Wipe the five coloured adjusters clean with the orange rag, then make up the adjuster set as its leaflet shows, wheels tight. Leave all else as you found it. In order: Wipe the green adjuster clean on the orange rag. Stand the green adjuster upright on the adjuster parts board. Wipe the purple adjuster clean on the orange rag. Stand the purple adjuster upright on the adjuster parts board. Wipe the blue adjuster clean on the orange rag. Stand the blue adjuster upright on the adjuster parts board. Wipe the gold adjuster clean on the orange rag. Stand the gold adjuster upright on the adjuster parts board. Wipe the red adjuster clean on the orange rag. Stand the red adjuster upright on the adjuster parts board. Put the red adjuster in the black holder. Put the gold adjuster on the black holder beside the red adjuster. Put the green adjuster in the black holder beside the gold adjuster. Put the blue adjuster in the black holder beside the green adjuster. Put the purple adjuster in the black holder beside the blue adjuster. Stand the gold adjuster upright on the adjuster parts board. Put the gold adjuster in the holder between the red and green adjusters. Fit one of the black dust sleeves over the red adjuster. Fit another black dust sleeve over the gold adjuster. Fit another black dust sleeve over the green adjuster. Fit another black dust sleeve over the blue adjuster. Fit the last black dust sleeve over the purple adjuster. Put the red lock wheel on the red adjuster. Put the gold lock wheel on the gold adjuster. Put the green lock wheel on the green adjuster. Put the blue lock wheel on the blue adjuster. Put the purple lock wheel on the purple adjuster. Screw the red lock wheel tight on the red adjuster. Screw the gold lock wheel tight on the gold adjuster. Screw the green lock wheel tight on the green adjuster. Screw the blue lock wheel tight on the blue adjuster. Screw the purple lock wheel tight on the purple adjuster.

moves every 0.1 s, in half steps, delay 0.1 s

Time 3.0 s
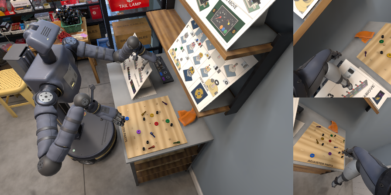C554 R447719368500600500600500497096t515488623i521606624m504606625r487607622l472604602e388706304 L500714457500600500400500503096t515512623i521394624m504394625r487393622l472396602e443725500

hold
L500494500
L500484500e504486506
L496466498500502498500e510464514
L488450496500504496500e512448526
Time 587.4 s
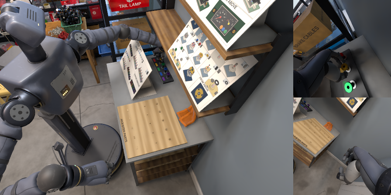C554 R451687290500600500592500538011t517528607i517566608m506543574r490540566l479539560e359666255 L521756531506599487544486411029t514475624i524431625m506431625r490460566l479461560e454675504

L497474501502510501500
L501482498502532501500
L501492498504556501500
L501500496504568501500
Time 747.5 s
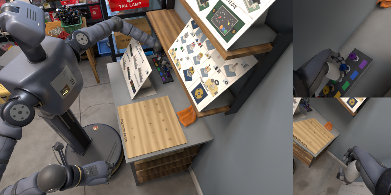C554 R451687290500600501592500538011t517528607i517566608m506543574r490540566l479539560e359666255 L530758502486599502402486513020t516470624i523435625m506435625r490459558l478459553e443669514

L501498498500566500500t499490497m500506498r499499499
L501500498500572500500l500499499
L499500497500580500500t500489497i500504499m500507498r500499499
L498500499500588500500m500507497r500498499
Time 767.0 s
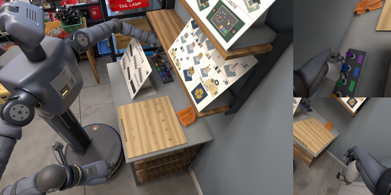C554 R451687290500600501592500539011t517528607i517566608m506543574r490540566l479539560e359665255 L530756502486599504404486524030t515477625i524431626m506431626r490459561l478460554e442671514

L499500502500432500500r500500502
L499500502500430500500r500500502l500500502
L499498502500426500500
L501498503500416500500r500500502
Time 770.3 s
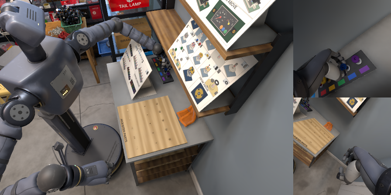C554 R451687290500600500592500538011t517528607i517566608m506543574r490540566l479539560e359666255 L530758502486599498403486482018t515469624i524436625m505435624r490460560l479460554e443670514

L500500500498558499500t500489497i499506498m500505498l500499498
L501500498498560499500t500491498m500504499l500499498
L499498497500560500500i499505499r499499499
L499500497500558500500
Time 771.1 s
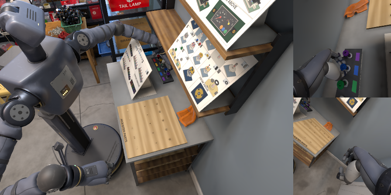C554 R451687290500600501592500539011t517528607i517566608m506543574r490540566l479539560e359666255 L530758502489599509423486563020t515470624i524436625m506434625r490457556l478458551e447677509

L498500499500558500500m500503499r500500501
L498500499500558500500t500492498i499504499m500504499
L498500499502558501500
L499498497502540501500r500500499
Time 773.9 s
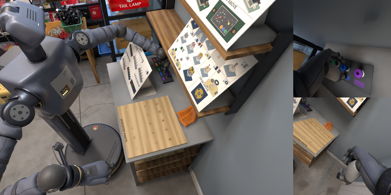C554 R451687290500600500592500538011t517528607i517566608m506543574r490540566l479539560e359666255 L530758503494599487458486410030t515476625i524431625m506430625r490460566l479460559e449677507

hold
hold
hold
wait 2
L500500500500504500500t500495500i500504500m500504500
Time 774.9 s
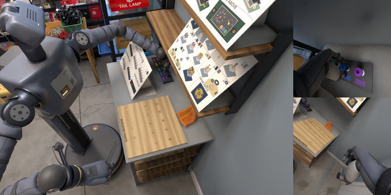C554 R451687290500600501592500538011t517528607i517566608m506543574r490540566l479539560e359666255 L530758503491599489440486421022t515472625i524435625m506434625r490460566l479460559e448674509

L499500497500564500500t502479493i499509497m500509496r500500497l500500497
L500500500501566498500t501478492i498510497m500510496
L501500498501566498500t501479492i498511497m500511496r500500497
L501500498500564500500t500480493r500500497l501499498
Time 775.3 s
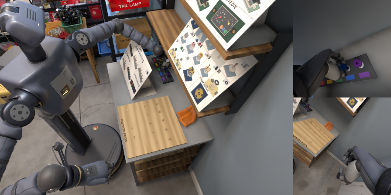C554 R451687290500600501592500539011t517528607i517566608m506543574r490540566l479539560e359666255 L530759503487599495410486458018t517468623i524436625m506435624r490460563l479460556e444671513

L501498498500564500500l501499498
L501498498498564499500m500510496r500500497l500499498
L501498498498566499500t499482494i499510497m500508497l500500498
L500498496500566500500t498483494i499509497r500499497l500500498
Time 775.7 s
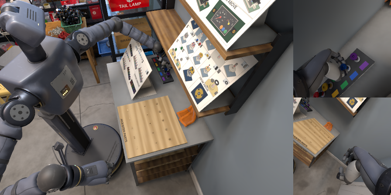C554 R451687290500600500592500539011t517528607i517566608m506543574r490540566l479539560e359666255 L530759503486599500401486503018t517469624i524436625m506436624r490460559l479459554e443670514

L500500496500566500500m500507497l500499498
L500500496500566500500t497484495i499508498m500506498l500499498
L500500496500566500500t497485495r499499499
L498500495500566500500r499499499
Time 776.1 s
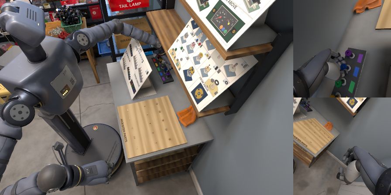C554 R451687290500600500592500539011t517528607i517566608m506543574r490540566l479539560e359666255 L530759503488599507413486548018t518469624i524436625m505437624r490459557l478458551e444674512

L498500495500568500500t496485495m501505498
L499500497500568500500i499506498r500499499
L500500500500560500500t495487496i499503499
L502500501502526501500i499501499r500499499
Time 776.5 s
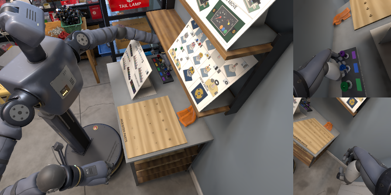C554 R451687290500600501592500538011t517528607i517566608m506543574r490540566l479539560e359666255 L530758502493599511444487582014t517467623i523442623m506434625r490458556l478458551e450680505

L501500503501492503500t495490497i499501500m500509497e499488504
L499500502502484501500
Lt495489497i500502500m500510497
L501502503500498500500
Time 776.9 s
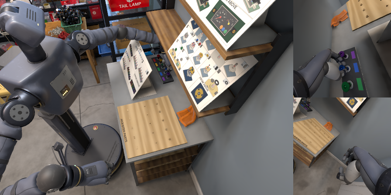C554 R451687290500600500592500538011t517528607i517566608m506543574r490540566l479539560e359666255 L530758502492599511440486579013t516467623i522442623m507434625r490457556l478458551e450678506

Lt496491497m500508497
Lt496493498i500499500m499507497
Lt497496498m500505498
Lt499498499i500499500m500502499
Lt500501500m500499500
Lt500502500i500498500m500498500
Lt499503500i500497500m500497500
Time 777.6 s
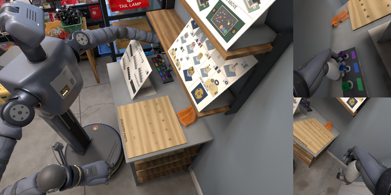C554 R451687290500600501592500538011t517528607i517566608m506543574r490540566l479539560e359666255 L530758502492599511440487579016t517468624i523441623m507433625r490457556l478458551e450678506

Lt499504500i500496500m500496500
Li500497500
Li500497500m501500500
Li500499500m500501500
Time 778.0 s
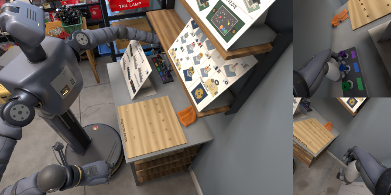C554 R451687290500600500592500539011t517528607i517566608m506543574r490540566l479539560e359666255 L530759502492599511440486579024t516472624i523436623m507429625r490457556l478458551e450678506

Lt499502500i500497501m500502500r500500503l500500503
Lt499503501i501496502m499501500r500501504l500501503
Lr500502507l501502506
Li501497501r500501504
Lr500499503l500500503
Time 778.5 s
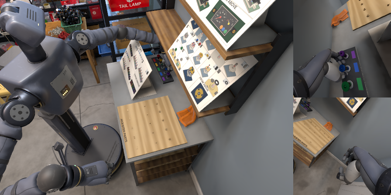C554 R451687290500600500592500539011t517528607i517566608m506543574r490540566l479539560e359666255 L530759502492599511440486579029t515475624i524432625m506430625r490459562l479460556e450678506

Lr500500502l500500502
Lr500500502l500500502
hold
Lr500501501
Lr500501501l500501501
hold
L500498500
L500490500r500500501
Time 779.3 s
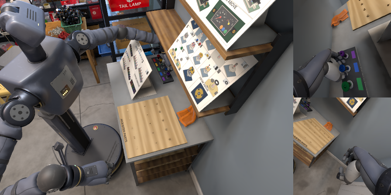C554 R451687290500600500592500538011t517528607i517566608m506543574r490540566l479539560e359666255 L530759502492599511440486579029t515475625i524431625m506430625r490460565l478461560e450678506

L498482499
L498476499
L499472502500496500500
L501476503500478500500
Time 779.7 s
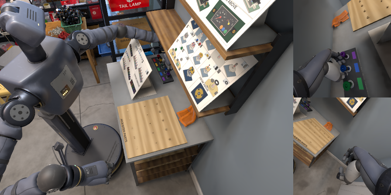C554 R451687290500600500592500539011t517528607i517566608m506543574r490540566l479539560e359666255 L530755502492599511440486579029t515475625i524431625m506430625r490460566l478461560e449675508

L501486503498456499500
L499494502499440497500
L499498502499430497500
L499500502497430497500
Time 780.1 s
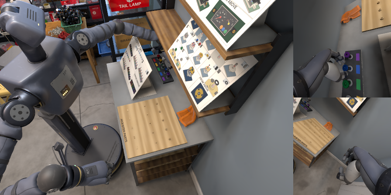C554 R451687290500600500592500539011t517528607i517566608m506543574r490540566l479539560e359666255 L530752503490599508417487554029t515475625i524431625m506430625r490460566l478461560e443670514

L499500502497432497500
L499500502499436497500
L502498501500436496500
L499500502500438496500
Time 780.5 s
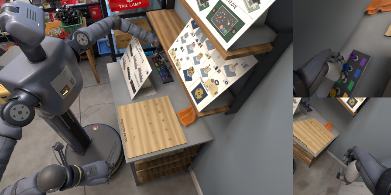C554 R451687290500600500592500539011t517528607i517566608m506543574r490540566l479539560e359666255 L530752503489599501401489509029t515475625i524431626m506430625r490460566l478461560e440666516

L499498502500444496500
L499500502501458498500
L501500503500478500500
L502500501500492500500
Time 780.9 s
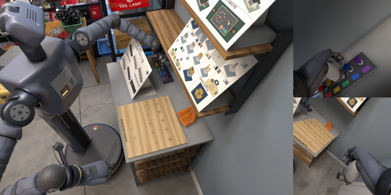C554 R451687290500600500592500539011t517528607i517566608m506543574r490540566l479539560e359666255 L530752503492600498404492474029t515475625i524431626m506430625r490460566l478461560e440666516

hold
hold
L498504499t500506500i500494500m500494500
L498510499t500508500i500492500m500493500
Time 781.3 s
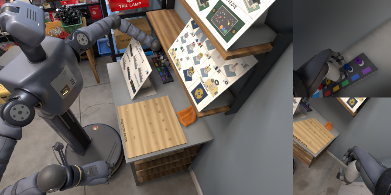C554 R451687290500600500592500539011t517528607i517566608m506543574r490540566l479539560e359666255 L530752503492600498404492472030t515475625i524431626m506430625r490460566l478461560e440666516

L500516500
L500518500
L500518500
L500516500
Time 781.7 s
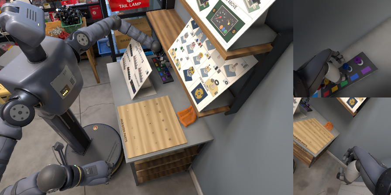C554 R451687290500600500592500538011t517528607i517566608m506543574r490540566l479539560e359666255 L530755503492600498404492473044t515483625i524423626m506423625r490460566l478461560e441668515

L500514500
L500512500
L500508500
hold
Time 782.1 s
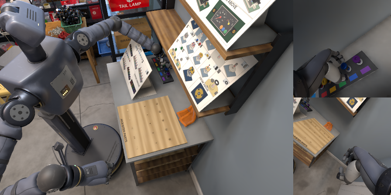C554 R451687290500600500592500538011t517528607i517566608m506543574r490540566l479539560e359666255 L530758503492600498404492473045t515483625i524423626m506423625r490460566l478461560e441669515

hold
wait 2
Lt500494500i500505500m500504500
Lm500505500
Lt500494500i500506500m500505500
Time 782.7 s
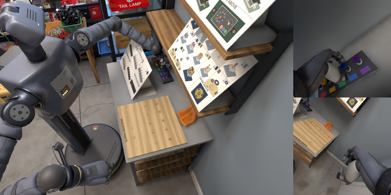C554 R451687290500600500592500538011t517528607i517566608m506543574r490540566l479539560e359666255 L530758503492600498404492473037t515479625i524427626m506427625r490460566l478461560e441669515

Lt500495500i500506500m500505500
Lt500495500i500506500m500505500
Lt500496500i500506500m500505500
Lt500495500i500506500m500505500
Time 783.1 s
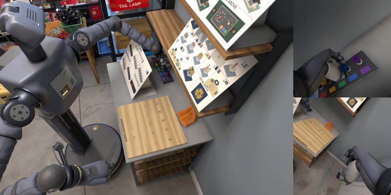C554 R451687290500600500592500539011t517528607i517566608m506543574r490540566l479539560e359666255 L530758503492600498404492473025t515474625i524434626m506433625r490460566l478461560e441669515

Lt500495500i500506500m500505500
Lt499500500i500504500m500505500
Lt500496499i499502499m500501499
Lt500491497i499503498m500502498r500500498l501499498
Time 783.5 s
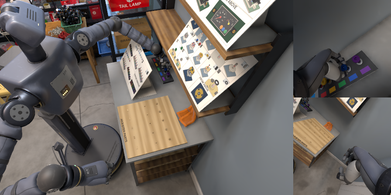C554 R451687290500600501592500539011t517528607i517566608m506543574r490540566l479539560e359666255 L530758503492600498404492472021t515474625i524438626m506436626r490460566l478461560e441669515

Lt501489497r500500497
Li499505499m500504499l501500497
Lt501492498r500500497l500500497
Lr500500497
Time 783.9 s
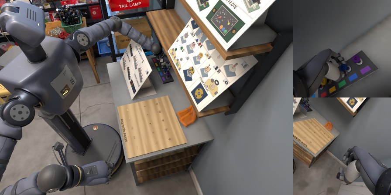C554 R451687290500600500592500538011t517528607i517566608m506543574r490540566l479539560e359666255 L530758503492600498404492472020t515471624i524437626m506435625r490460563l479461557e441669515

Lr500500497l500500498
Lr500500497l501499498
hold
Lr500499498l500499498
L498500499
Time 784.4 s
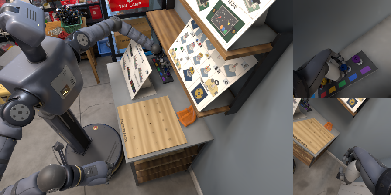C554 R451687290500600500592500538011t517528607i517566608m506543574r490540566l479539560e359666255 L530758503492600498404492473020t515471624i524437626m506435626r490459559l479460554e441669515

hold
Lr499499499l500499499
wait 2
Lt500496499i500503499m500502499
Lt499500500i500501500m500501500r501500500l500501500
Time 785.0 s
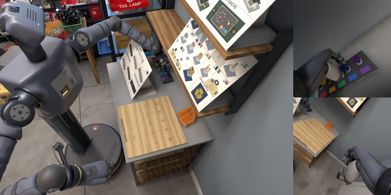C554 R451687290500600500592500538011t517528607i517566608m506543574r490540566l479539560e359666255 L530758503492600498404492473020t515471624i524437626m506435626r490458558l478458552e441669515

Lt500501500i500498500m500498500
Lt500502500i500497500m500497500
Lt500503500i500496500m500496500
Lt500504500i500496500m500496500
